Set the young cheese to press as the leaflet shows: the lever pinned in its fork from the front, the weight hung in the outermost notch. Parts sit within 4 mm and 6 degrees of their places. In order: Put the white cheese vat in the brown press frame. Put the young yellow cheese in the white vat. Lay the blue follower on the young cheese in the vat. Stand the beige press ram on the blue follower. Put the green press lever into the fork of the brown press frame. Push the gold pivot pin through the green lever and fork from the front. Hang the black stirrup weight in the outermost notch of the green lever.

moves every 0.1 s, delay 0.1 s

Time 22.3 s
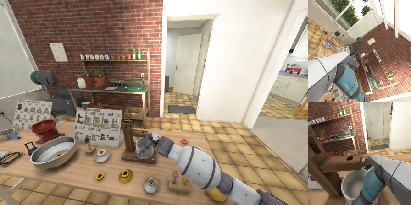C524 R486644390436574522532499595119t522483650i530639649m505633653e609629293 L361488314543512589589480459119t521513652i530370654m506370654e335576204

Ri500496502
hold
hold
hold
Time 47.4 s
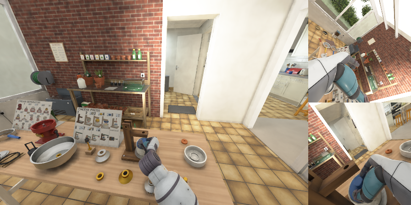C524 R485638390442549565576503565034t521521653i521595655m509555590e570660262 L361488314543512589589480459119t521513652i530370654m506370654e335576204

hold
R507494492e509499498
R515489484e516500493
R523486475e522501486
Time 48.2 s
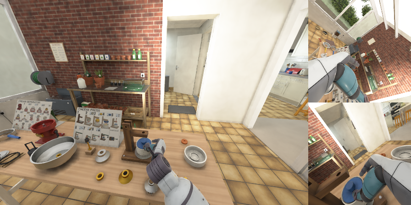C524 R498632376440551562573503568034t521521653i521595655m509554593e588659255 L361488314543511589589480459119t521513652i530370654m506370654e335576204

R521494490498483491500e558476510
R517496495497482491500e559470516
R518494496497481491500
R518495495497481491500
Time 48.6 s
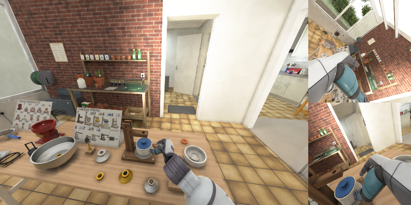C524 R506630371435560547557497582034t521521653i521595655m509554593e610649259 L361488314543512589589480459119t521513652i530370654m506370654e335576204

R518494494498481491500
R517494493498481491500
R518494493498481491500
R518494493497481492500
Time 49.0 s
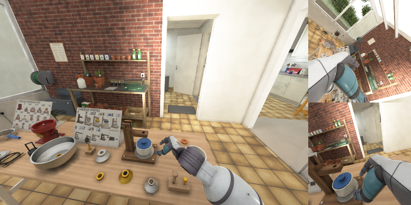C524 R513628368434570528533493594034t521521653i521595655m509554593e629634264 L361488314543512589589480459119t521513652i530370654m506370654e335576204

R518494493497481492500e546448512
R518494492498480491500
R518495491499480491500
R518496489499481492500
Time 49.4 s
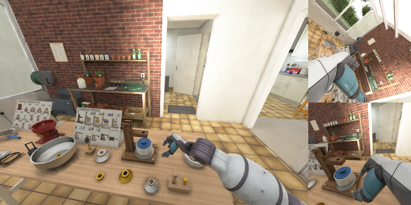C524 R520627363438578510507493600034t521521653i521595655m509554593e645614268 L361488314543512589589480459119t521513652i530370654m506370654e335576204

R518496488499481492500
R518497487499481491500
R518498485499481491500
R517501482499481491500
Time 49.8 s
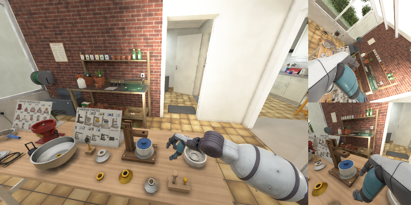C524 R527626357448585494481495598034t521521653i521595655m509554593e655598268 L361488314543512589589480459119t521513652i530370654m506370654e335576204

R517502479500481491500
R516507475501482491500
R515509473502483491500
R512509476501486493500
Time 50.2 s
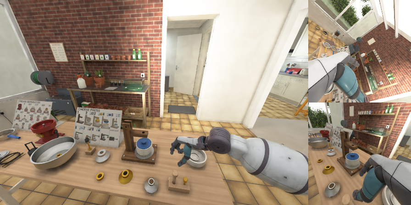C524 R534628348463591484457498590034t521521653i521595655m509554593e661587266 L361488314543512589589480459119t521513652i530370654m506370654e335576204

R509507482500489494500
R505505490500494497500
hold
hold
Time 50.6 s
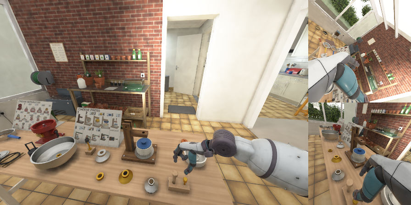C524 R537631341471594482446500584034t521521653i521595655m509554593e663584264 L361488314543512589589480459119t521513652i530370654m506370654e335576204

hold
hold
R495505498
R489510495
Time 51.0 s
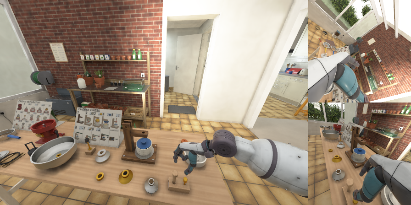C524 R537631341471594481446500584034t521521653i521595655m509554593e662584264 L361488314543512589589480459119t521513652i530370654m506370654e335576204

R486514492
R487513492
R488511493
R490509494
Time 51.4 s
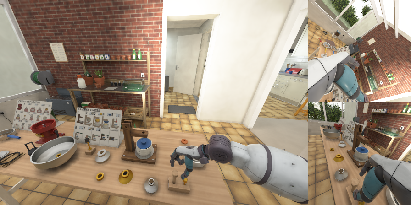C524 R531636338471594481446500584034t521521653i521595655m509554593e660590265 L361488314543512589589480459119t521513652i530370654m506370654e335576204

R494505496
hold
R500500500
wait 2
Rt500503500i500496500
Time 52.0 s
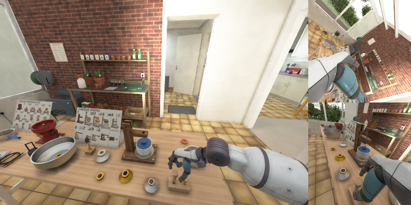C524 R530638337471594481446500584034t521521653i521595655m509554593e659592265 L361488314543512589589480459119t521513652i530370654m506370654e335576204

Rt500507500i501493500
Rt500510500i501490500
Rt500511500i501489500
Rt500510500i501489500
Rt500510500i501489500
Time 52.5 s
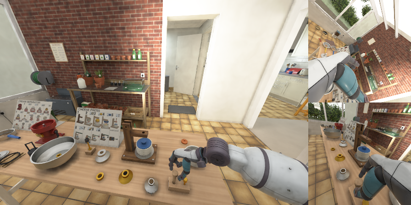C524 R530638337471594481446500584017t522532653i523584655m509554593e659592265 L361488314543512589589480459119t521513652i530370654m506370654e335576204

Rt500499500i500499500
Rt500506498i501492498m500500499
Rt502516495i503484494m500499496
Rt502523493i503478493
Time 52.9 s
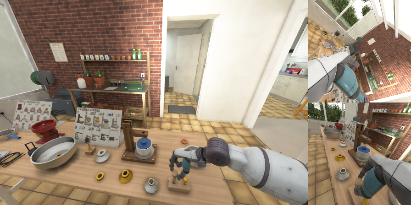C524 R530638337471594481446500584015t521533653i523581655m509554592e659592265 L361488314543512589589480459119t521513652i530370654m506370654e335576204

Ri503479493m500500496
Rt502523493i503478493m500500496
Ri504478493m500500496
Rm500500496
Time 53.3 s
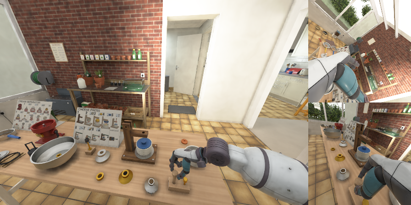C524 R530638337471594481446500584012t521534653i523580654m509554587e659592265 L361488314543512589589480459119t521513652i530370654m506370654e335576204

hold
R500498500i503477493m500500496
R500491500
R500482500t503522494m500500496
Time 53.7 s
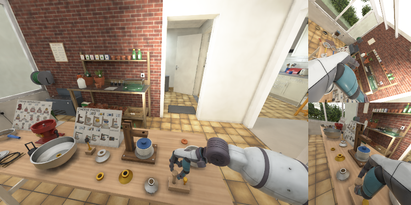C524 R530637337471594481446500584012t521535653i523580655m509554582e659591266 L361488314543512589589480459119t521513652i530370654m506370654e335576204

R500476500
R499473501m500501498
R494471508500502500500
R489467518500505500500
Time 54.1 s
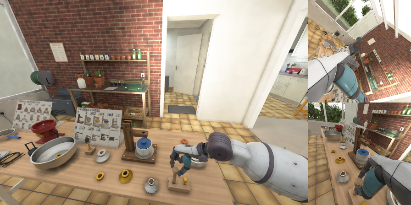C524 R530628337471594482446500584013t521534653i523580655m509555579e659589268 L361488314543512589589480459119t521513652i530370654m506370654e335576204

R482466528499508500500
R478465534499510500500
R475466536500511500500e465516544
R475465536501512499500
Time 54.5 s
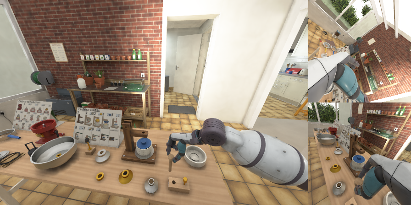C524 R522614349468594484456500590013t521534653i523580655m509555579e647596283 L361488314543512589589480460119t521513652i530370654m506370654e335576204

R475465536501513499500
R475464536500514500500
R475465536500515500500
R475466536501515500500
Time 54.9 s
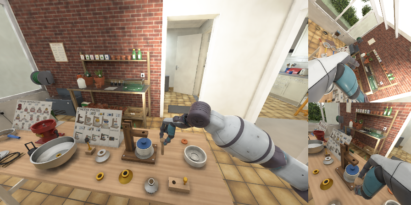C524 R513599363466593489473501596013t521534653i523580655m509555579e631598301 L361487314543512589589480460119t521513652i530370654m506370654e335576204

R473467536501516500500
R472468536501517499500
R468471535501518499500
R466476535501518500500e448485536
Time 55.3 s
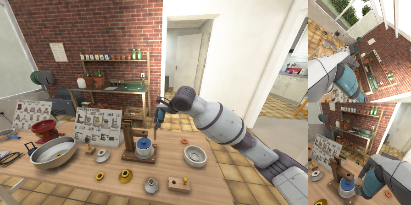C524 R502586378465594497495501600013t521534653i523580655m509555579e612595317 L361487314543512589589480460119t521513652i530370654m506370654e335576204

R464489532501517500500e451489529
R466501527501514499500t504523493m500501500
R473513516501509499500
R483518507
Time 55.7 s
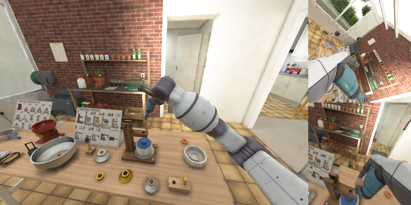C524 R488582391465594505516501599013t522534653i523580655m509555579e594592327 L361488314543512589589479460119t521513652i530370654m506370654e335576204

R494515501
R499507500
hold
hold
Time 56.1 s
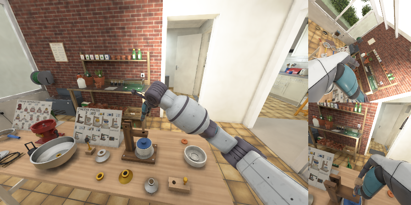C524 R485587392465594506518500598013t522534653i523580655m509556579e593594326 L361487314543512589589480459119t521513652i530370654m506370654e335576204

hold
hold
hold
R500502500
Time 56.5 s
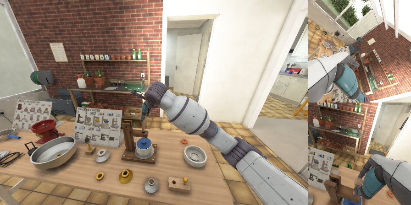C524 R485587392465594506518500598013t522534653i523580655m509556579e593594326 L361488314543512589589480459119t521513652i530370654m506370654e335576204

R499504499
R498506499499500499500
R498506499
R499506500
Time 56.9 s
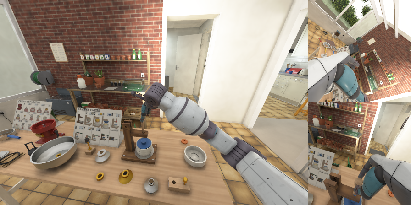C524 R485589391466594505518501598013t522534653i523580655m509556579e593595326 L361488314543512589589480459119t521513652i530370654m506370654e335576204

R500506500
R500506500
R500505500
hold
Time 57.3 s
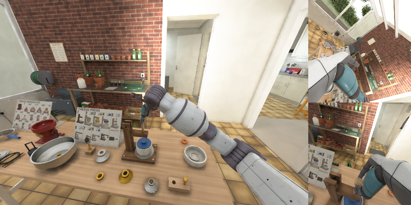C524 R485591391466594505518501598013t522534653i523580655m509556579e593596325 L361488314543512589589480459119t521513652i530370654m506370654e335576204

R500501500
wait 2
R500508500
R500517500
R500523500e505509494
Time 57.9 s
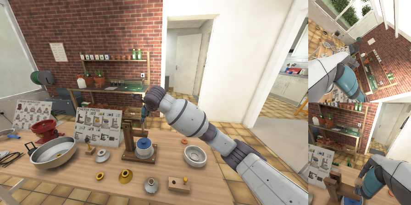C524 R485593391466594505518501598013t522534653i523580655m509556579e594598324 L361488314543512589589480459119t521513652i530370654m506370654e335576204

R500522500e506507494
R500520500
R500519499
R500516500
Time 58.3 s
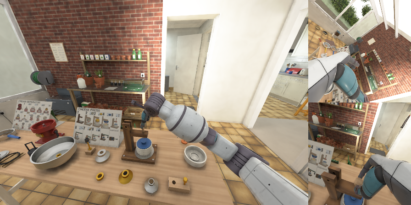C524 R484602391466594505518501598013t522534653i523580655m509556579e595602322 L361488314543512589589480459119t521513652i530370654m506370654e335576204

R500514500
R500511500
R500507500
R500503500
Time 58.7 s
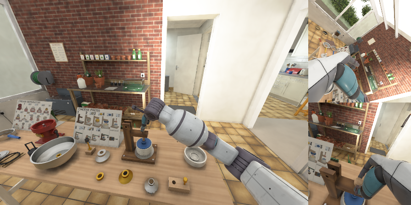C524 R484608391466594505518501598013t522534653i523580655m509556579e596604320 L361488314543512589589480459119t521513652i530370654m506370654e335576204

hold
R500501500
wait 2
Rt502511498i502488497
Rt501500500i500499500
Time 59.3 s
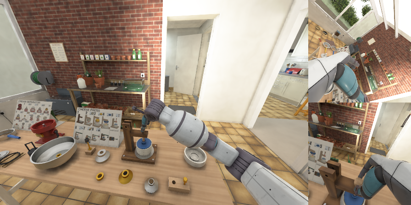C524 R485608391466594505518501598013t522534653i523580655m509556579e596604320 L361488314543512589589480459119t521513652i530370654m506370654e335576204

Rt500499500i500501500
hold
Rt500500499i500501500
Rt500499500
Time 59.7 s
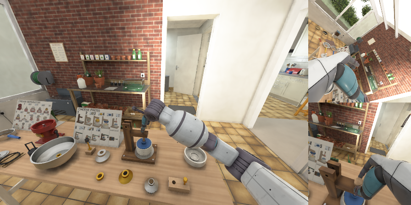C524 R485608391466594505518501598017t522532653i523582655m509556579e596604320 L361488314543512589589480459119t521513652i530370654m506370654e335576204

Rt500496500i499505500m500500501
Rt500491500i499510499m500499506
Rt500490500i499511499m500498509
Rt499494500m500498509
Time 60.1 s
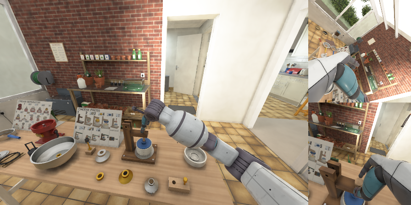C524 R484608391466594505518501598028t522525653i522591654m509555584e596604320 L361488314543512589589480459119t521513652i530370654m506370654e335576204

Ri500503500m500500507
Rm500501505
Ri500499500
Rm500500502
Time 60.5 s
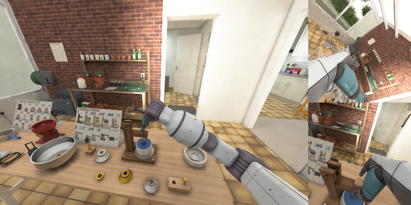C524 R484608391466594505518501598032t521522653i522594654m509555592e596604320 L361488314543512589589480459119t521513652i530370654m506370654e335576204

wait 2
R504488499
R510476498
R521467496
R530469492e523483499
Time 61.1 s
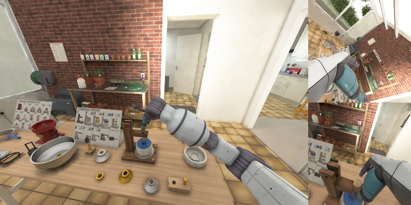C524 R487602391466594506518501598031t521522653i522593654m509554593e598601321 L361488314543512589589480459119t521513652i530370654m506370654e335576204

R542473488e535484492
R549478485e542487485
R554482483e545490479
R555484482e546489476
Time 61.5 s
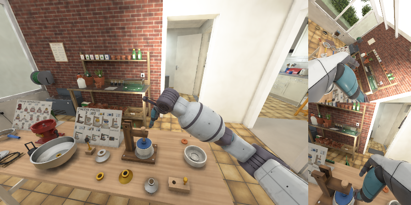C524 R504592386466594506518500598031t521522653i522593654m509554593e614596315 L361488314543511589589480459119t521513652i530370654m506370654e335576204

R555486482e548487473
R555486483e548485470
R555487483e547483466
R556488483
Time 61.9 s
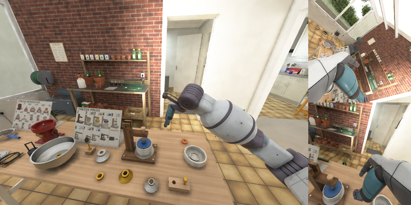C524 R526586378466594506518500598031t521522653i522593654m509554593e634590303 L361487314543511589589480459119t521513652i530370654m506370654e335576204

R556488483
R553488483
R543489487
R531492491
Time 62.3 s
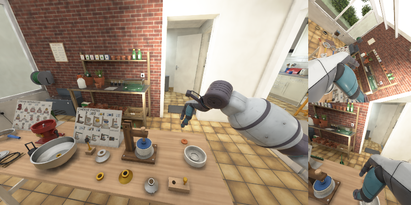C524 R547581372466594506518500598031t521522653i522593654m509554593e651582287 L361488314544511589589480459119t521513652i530370654m506370654e335577204

R516496496
hold
hold
hold
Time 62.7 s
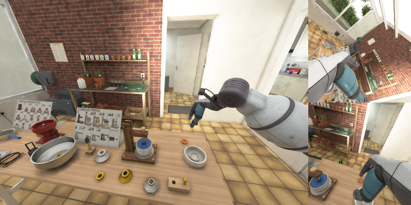C524 R554579370466594505518501598031t521522653i522593654m509554593e654580283 L361488314543512589589480459119t521513652i530370654m506370654e335576204

hold
R501500499 B501501499
B504504498
B509508495
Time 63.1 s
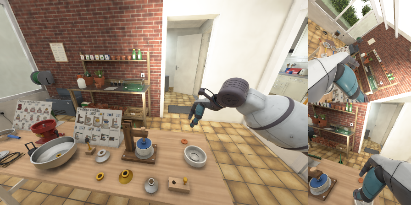C524 R554579370466594505518501598031t521522653i522593654m509554593e654580283 L361488314543512589589480459119t521513652i530370654m506370654e335576205

B515513492
B520517489
B524521487
B528525485
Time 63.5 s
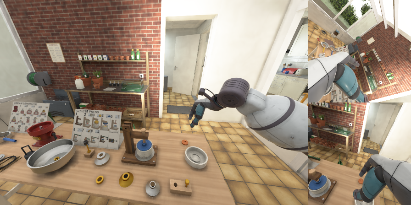C524 R554580370466594505518501598031t521522653i522593654m509554593e653580283 L361488314543512589589480460119t521514652i530370654m506370654e334576206

B533528483
B536531481
B539534479
B542536477
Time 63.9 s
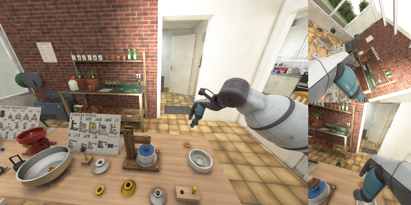C524 R554579370466594505518501598031t521522653i522593654m509554593e653580284 L361488314543512589589480460119t521514652i530370654m506370654e333576207

B545538476
B546539476
B547540475
B547540475
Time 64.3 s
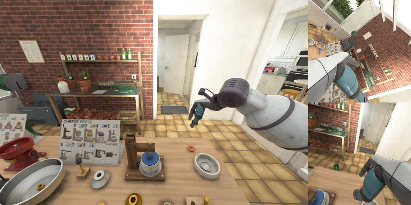C524 R554580370466594505518501598031t521522653i522593654m509554593e653580284 L361488314543512589589480460119t521514652i530370654m506370654e333576208

B547540475
B546539476
B545538476
B543536477
